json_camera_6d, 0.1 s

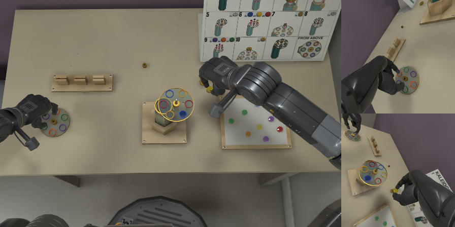R 106 -69 939, 1 31 95, -64 -73 24, 4, tips 15 33 124, 16 60 125, 7 45 63, -11 43 56, -22 42 51. L -374 15 1085, -2 30 95, -55 79 -26, 17, tips 15 -24 124, 15 -70 125, 7 -43 74, -10 -41 66, -22 -39 59. Base. Camera 1091, 1 -31 -95
{"right": {"position": [0.106, -0.069, 0.939], "rotation": [-0.766, 0.614, -0.191, -0.643, -0.727, 0.239], "gripper": 0.004, "thumb": [0.015, 0.033, 0.124], "index": [0.016, 0.060, 0.125], "middle": [0.007, 0.045, 0.063], "ring": [-0.011, 0.043, 0.056], "little": [-0.022, 0.042, 0.051]}, "left": {"position": [-0.374, 0.015, 1.085], "rotation": [0.832, 0.533, -0.154, -0.555, 0.790, -0.260], "gripper": 0.017, "thumb": [0.015, -0.024, 0.124], "index": [0.015, -0.070, 0.125], "middle": [0.007, -0.043, 0.074], "ring": [-0.010, -0.041, 0.066], "little": [-0.022, -0.039, 0.059]}, "base": [0.000, 0.000, 0.000]}

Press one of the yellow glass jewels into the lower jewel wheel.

{"right": {"position": [0.075, -0.070, 0.932], "rotation": [-0.725, 0.656, -0.211, -0.689, -0.690, 0.222], "gripper": 0.000, "thumb": [0.016, 0.047, 0.119], "index": [0.017, 0.047, 0.120], "middle": [0.007, 0.045, 0.063], "ring": [-0.011, 0.043, 0.055], "little": [-0.021, 0.041, 0.052]}, "left": {"position": [-0.375, 0.015, 1.085], "rotation": [0.832, 0.533, -0.154, -0.555, 0.790, -0.260], "gripper": 0.017, "thumb": [0.015, -0.024, 0.124], "index": [0.015, -0.070, 0.125], "middle": [0.007, -0.043, 0.074], "ring": [-0.010, -0.040, 0.066], "little": [-0.021, -0.039, 0.059]}, "base": [0.000, 0.000, 0.000]}
